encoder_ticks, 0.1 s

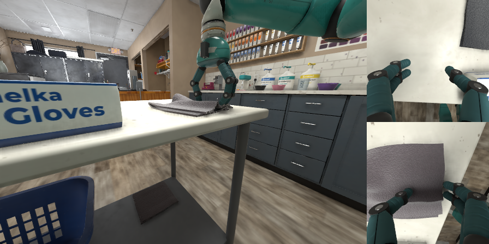R joints 79 94 -30 123 -76 100 40, 412 -315 883, -2 0 -100, -97 -24 2, 62, tips 0 -40 145, 12 39 146, -12 39 147. L joints 91 82 -24 116 -89 109 -35, 498 290 972, 30 0 -96, 1 -100 0, 70, tips 0 44 146, 12 -42 147, -12 -43 147. Torso joints 335. Head -34 14. Camera 166 -53 906, 80 -55 -25, -56 -83 0
2943,3121,1705,3452,1185,3189,2502,62,0,-40,145,12,39,146,-12,39,147,3081,2979,1780,3371,1030,3292,1652,70,0,44,146,12,-42,147,-12,-43,147,335,1657,2210

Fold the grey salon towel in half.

2934,3121,1702,3456,1178,3179,2502,62,0,-40,145,12,39,146,-12,39,147,3080,2979,1780,3371,1030,3291,1652,70,0,44,146,12,-43,147,-12,-43,147,335,1656,2210
